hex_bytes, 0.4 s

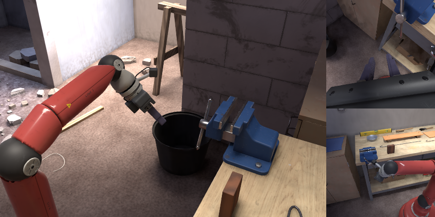R -9 598 821, 61 79 -1, 35 -29 -89, 30. Camera 1518, 0 56 83, 100 -1 0

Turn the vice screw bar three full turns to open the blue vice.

8AA9B3945548AAFB4AFFF
